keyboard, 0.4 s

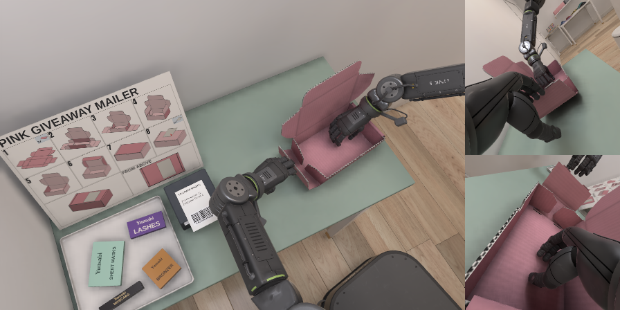R 324 943 477, 1 100 -5, -91 -1 -41, 29, tips 13 18 105, 18 60 106, 3 59 105, -10 61 102, -23 62 92. L 117 847 313, 28 93 22, -73 36 -58, 59, tips 12 -4 104, 18 -75 105, 3 -75 105, -11 -75 102, -23 -77 91. Base. Camera 1738, 0 91 41, 100 0 0

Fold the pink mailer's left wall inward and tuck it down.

R> z2 thumb -1 1 -1 L> d6 f22 w4 i1 l1
